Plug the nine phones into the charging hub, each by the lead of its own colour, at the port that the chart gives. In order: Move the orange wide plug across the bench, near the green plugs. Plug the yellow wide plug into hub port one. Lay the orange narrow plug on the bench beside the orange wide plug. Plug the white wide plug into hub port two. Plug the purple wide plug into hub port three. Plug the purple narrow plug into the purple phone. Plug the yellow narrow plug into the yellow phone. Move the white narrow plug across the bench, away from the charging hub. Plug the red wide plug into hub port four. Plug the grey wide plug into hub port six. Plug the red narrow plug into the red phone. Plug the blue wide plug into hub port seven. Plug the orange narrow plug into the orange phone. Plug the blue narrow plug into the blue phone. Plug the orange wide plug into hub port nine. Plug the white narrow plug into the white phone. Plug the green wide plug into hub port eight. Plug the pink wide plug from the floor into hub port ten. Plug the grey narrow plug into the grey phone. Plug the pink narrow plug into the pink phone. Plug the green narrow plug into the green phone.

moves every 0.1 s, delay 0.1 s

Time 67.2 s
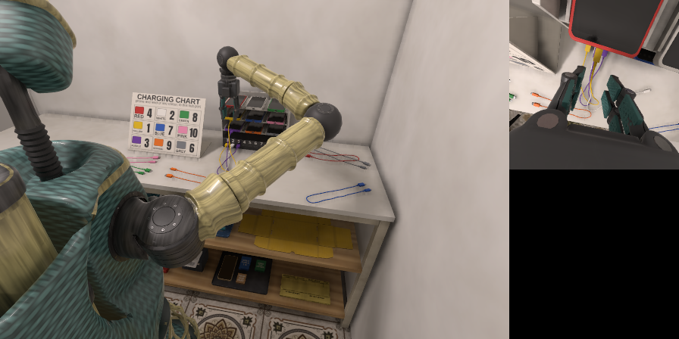C533 R477607526500600503597500478049e556578435

R536512464499521500500
R539518467499524500500
R541523474499526500500
R543527480499528500500
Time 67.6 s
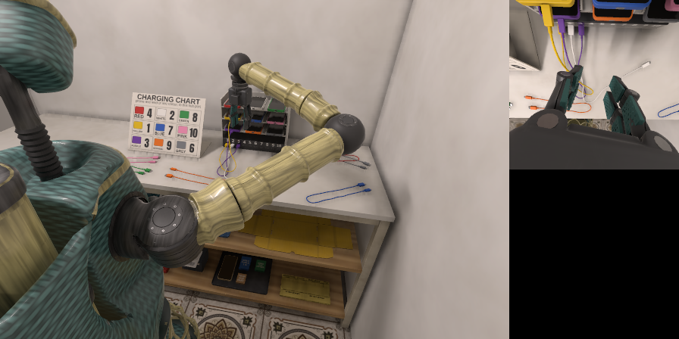C533 R492614511501600503586500448048e569582418

R544530484499528501500e523521466
R543531487499527501500
R543533493499525500500
R540534499499523500500
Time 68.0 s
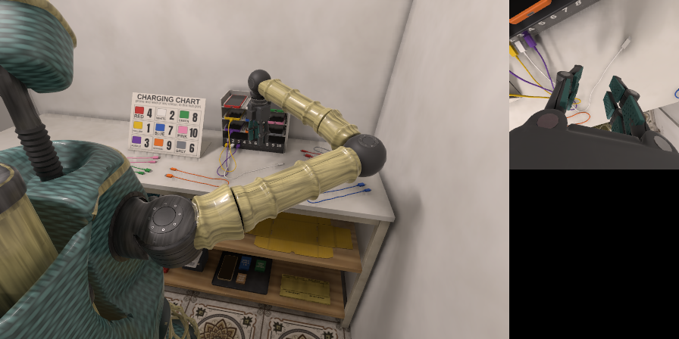C533 R511627504501600502557501418049e577591404

R534534503500519500500
R526532504500513500500
R515526503500507499500
R507519502500503499500
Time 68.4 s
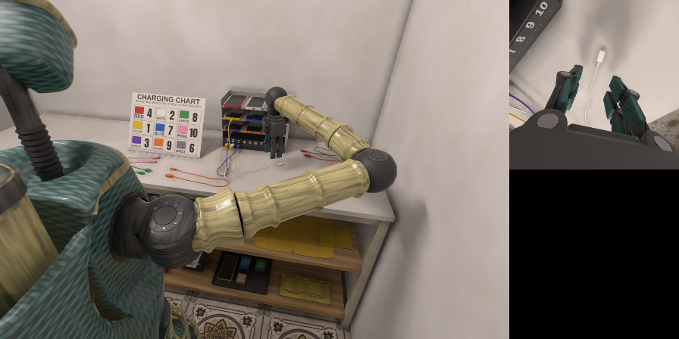C533 R525642505501600500535500406049e580595398

R502511500
hold
hold
hold
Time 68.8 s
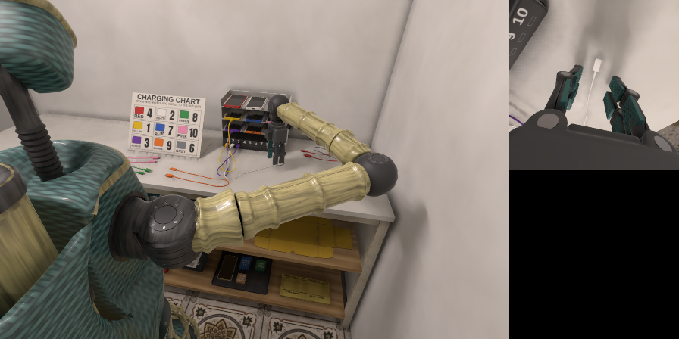C533 R526646505501600500533500406049e580596398

R500502501500498500472
R501506502500497500500
R501511502500497500500
R501512501
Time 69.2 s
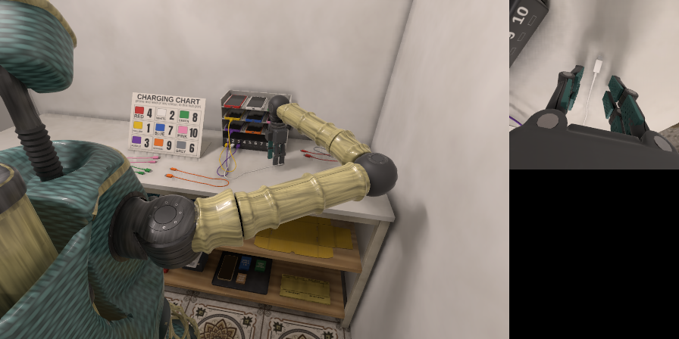C533 R527648505501600500536500407025e580597398

R501511501e501506499
R500509500e501506499
R499508500e501505499
R499506500501500500488
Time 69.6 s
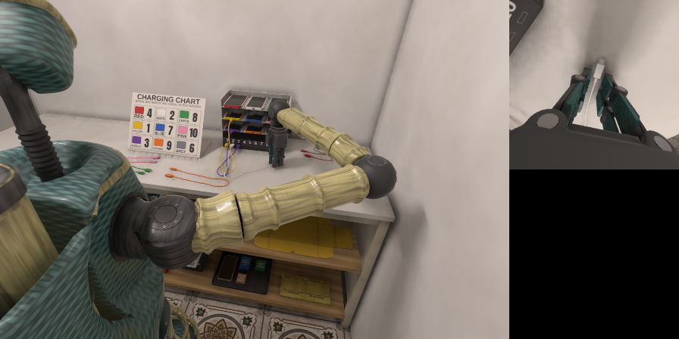C533 R527653506501600500537500407021e580599398

hold
hold
R499502500
R499501500
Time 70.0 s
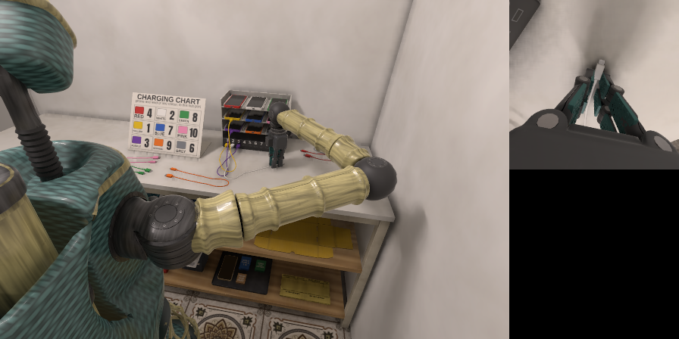C533 R527654506501600501537501407012e580599398

R500494498
R501486494
R502481485500504500500
R503483477499508500500
R504489467499512500500
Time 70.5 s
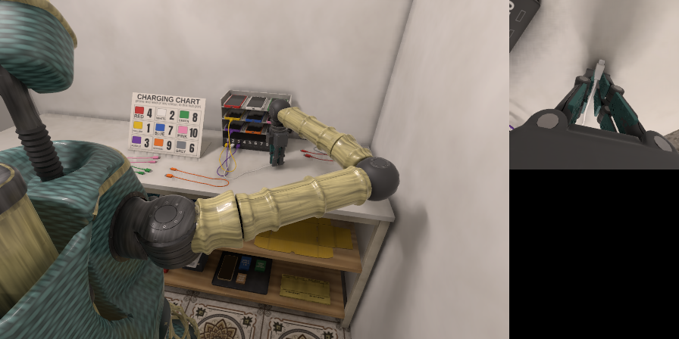C533 R528648501501600501533501406012e582598392

R505493459499515500500
R505497455500518500500
R506500455500519500500
R505503456499519500500
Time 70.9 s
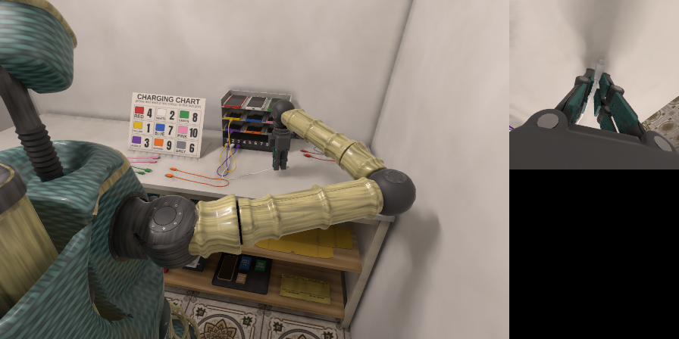C533 R529646483502600502509501400012e586600375

R505505458499517501500
R504509465499513501500
R504513474499509500500
R502514485499505500500
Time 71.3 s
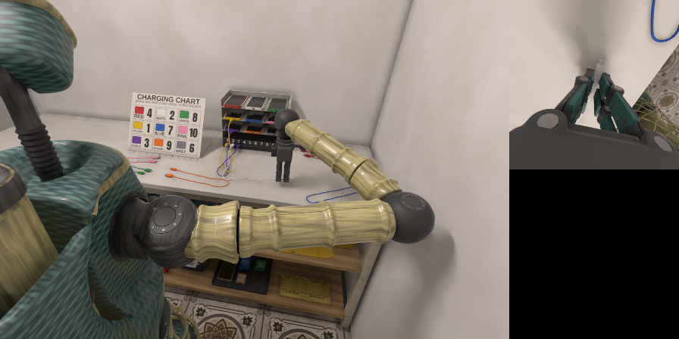C533 R531649467501600501487501401012e587604360

R500512493
R500507497
hold
R499500500
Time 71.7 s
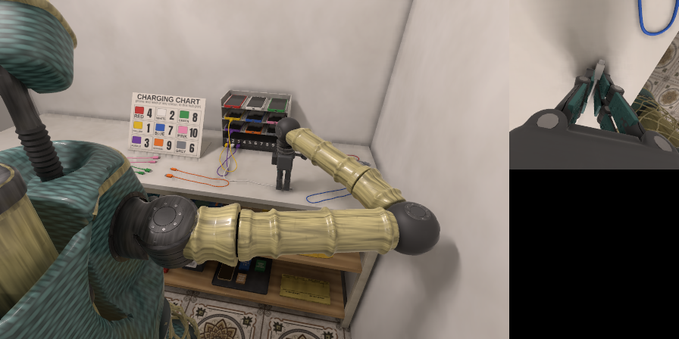C533 R531653464501600500484500401012e587605358

hold
hold
hold
R500499500500500500515
R500499500500500500508
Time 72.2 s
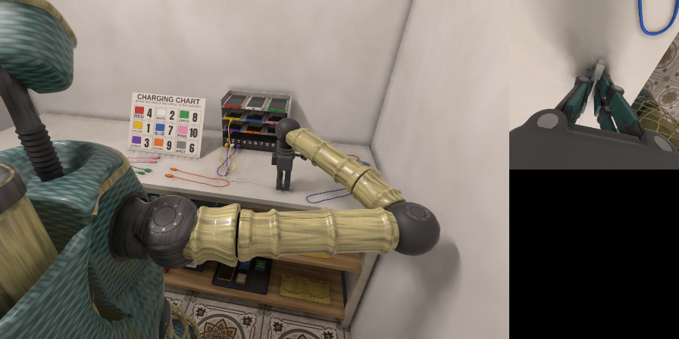C533 R531653464501600500484500401016e587605358

hold
hold
R499500500
hold
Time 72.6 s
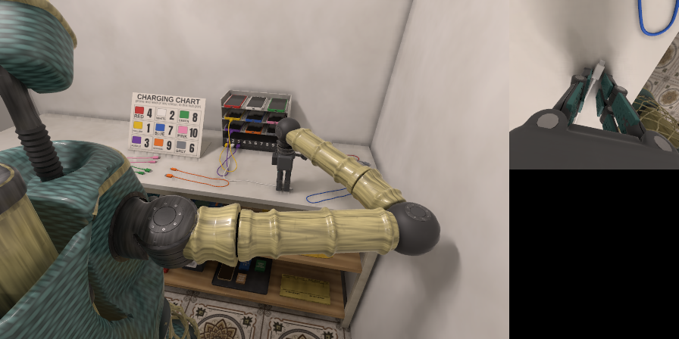C533 R531653464501600500484500401020e587605358

R499498500
R499494500
R499489500
R500485501
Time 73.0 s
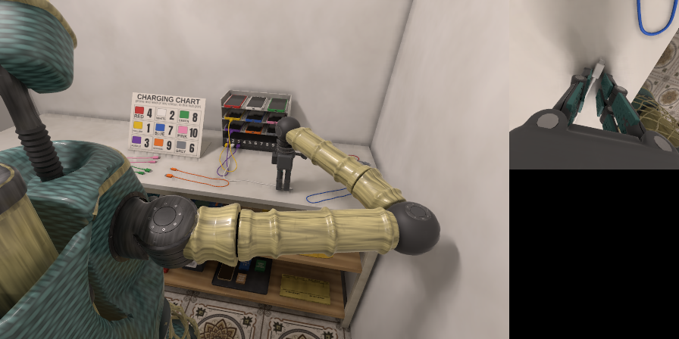C533 R531651464501600500484500401020e587605358

R501483504
R504482508500501500500
R510481517500502500528
R515480528500504500500e498494521
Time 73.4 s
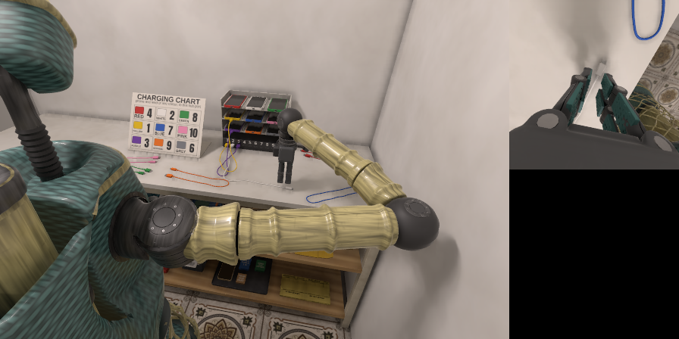C533 R534643468501600500483501401020e587603361

R519482536500506500500e497495527
R522486539500507500500e496493528
R523489540500507499500
R524493541500508499500
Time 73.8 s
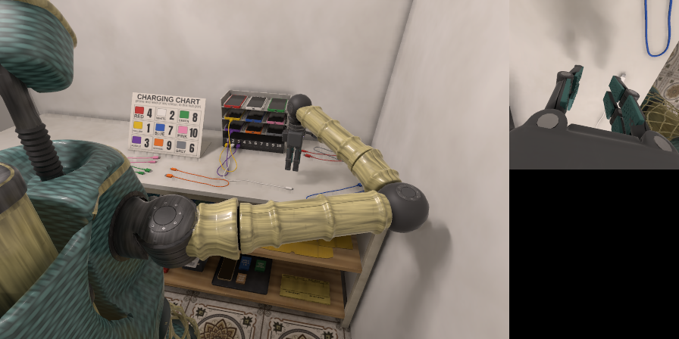C533 R544637484500600499473500404048e586600373

R524497542501509500500
R524501543501509500500
R523503544501508499500
R522503546501508499500
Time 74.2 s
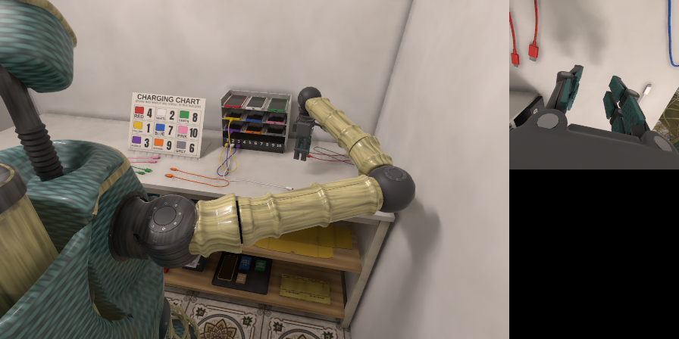C533 R555636502500600499461499408048e583596387

R522504544501508499500e489498534
R523507542501507499500
R521511538501506499500
R517514531501504499500
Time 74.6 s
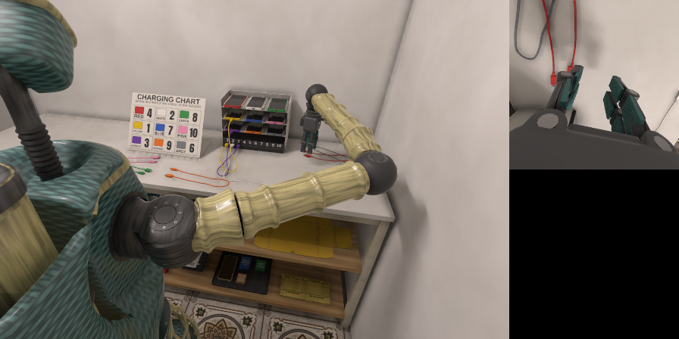C533 R566640520499600499452499413048e578595402

R511516521501503499500
R506516512
R503512505
hold
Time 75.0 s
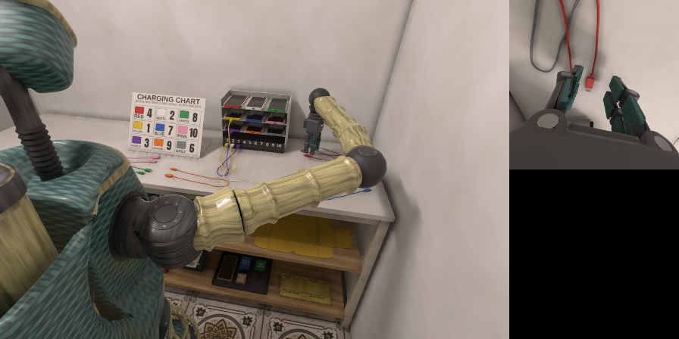C533 R569646526500600499449499414048e576596407

hold
hold
hold
R500503501501498500476
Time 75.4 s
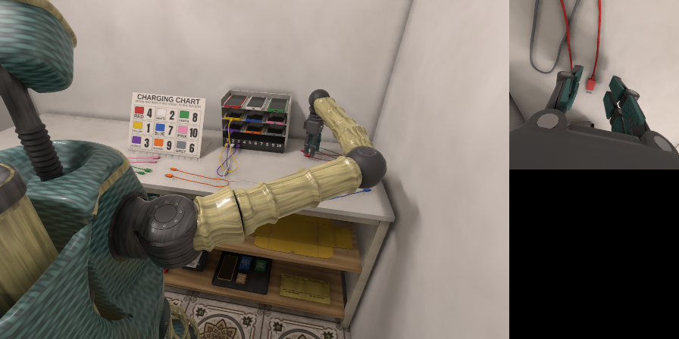C533 R569646526500600500449500414048e577597407

R500506502500496500500
R500510501500496500500
R500512501
R500511500500499500500
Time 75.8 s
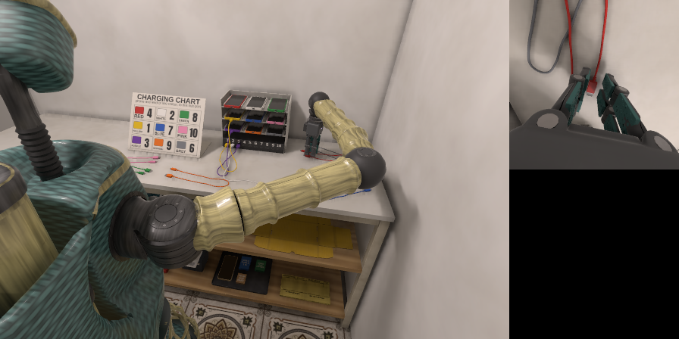C533 R570650527500600500454500411024e577598407

R500509500
R499507500
R499505499500500500487
hold
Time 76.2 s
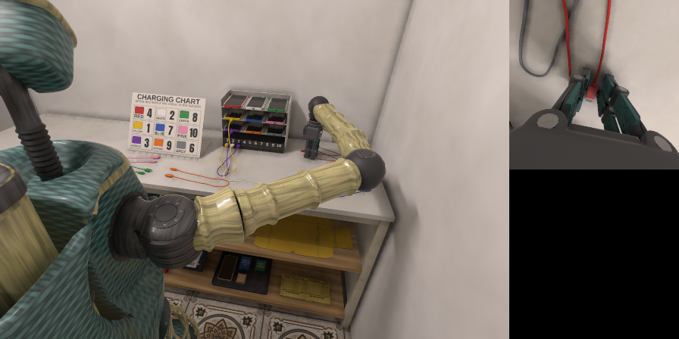C533 R570653527500600500454500411024e577599407

hold
hold
R499500499
R498494497
R494487492500502500500
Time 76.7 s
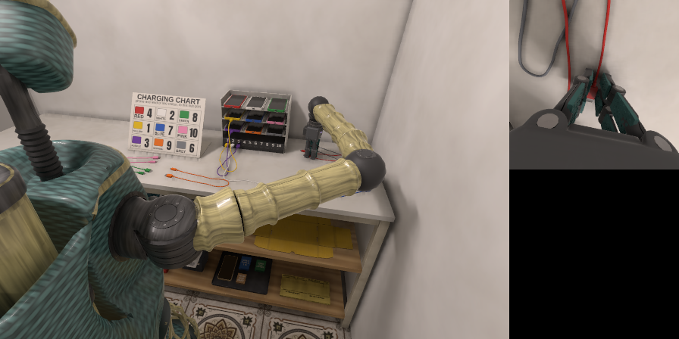C533 R569653527500600500454500411015e577598406

R486484482500506500500
R478486473500510500500e509501479
R471490468500515500500
R467494467499519500500
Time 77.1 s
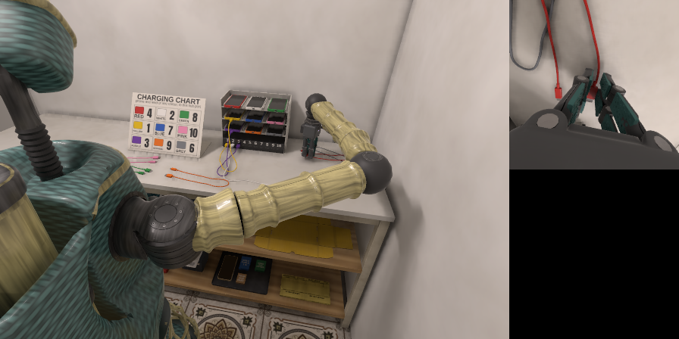C533 R562648518500600501444501417015e580598398

R464496469499521501500
R462498471499523501500
R459500474499525501500
R457501478500525501500
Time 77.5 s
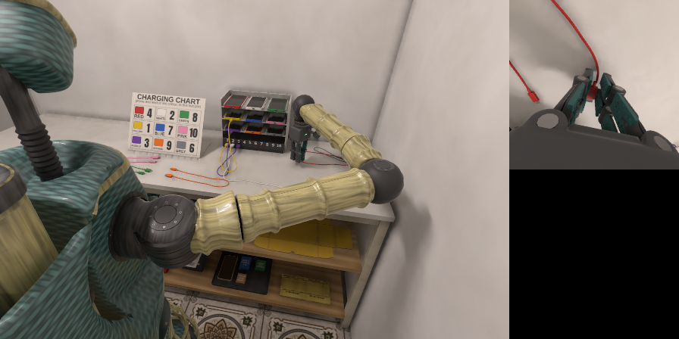C533 R546647506501600501420501440015e582598391

R456502482500524501500e500503501
R455503484499523501500
R455504485499522501500
R456504485500519501500
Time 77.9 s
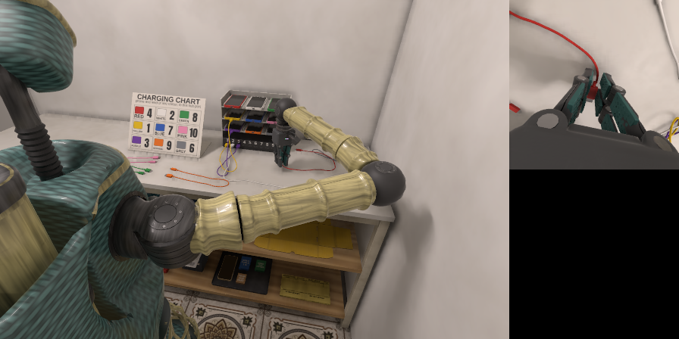C533 R527648499500600500404501471015e582598392

R460506488500515500500
R467508492499511500500
R477510495499507501500
R487510497
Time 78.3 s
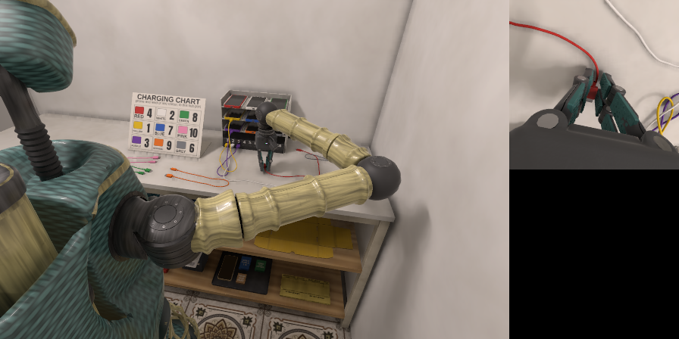C533 R511651494501600500400501492015e580597397

R494506499
hold
hold
hold
